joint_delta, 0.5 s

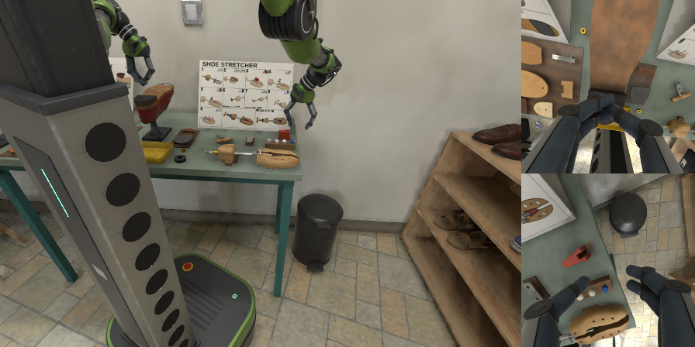R joints 2 26 45 39 -85 68, 579 -167 889, -1 0 -100, 20 -98 0, 50, tips 0 -34 146, 12 33 146, -12 33 146. L joints 47 -15 119 42 -110 88, 310 366 1027, 0 0 -100, 54 -84 0, 0, tips 0 0 142, 12 0 145, -12 -2 145. Torso joints 833. Base. Camera -292 -503 1265, 72 42 -56, 52 -86 2

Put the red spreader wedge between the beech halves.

R462426600528703773501t500500499i500500500m500501500 L500501500500500501501t500481487i500517490m500516491 B500500500
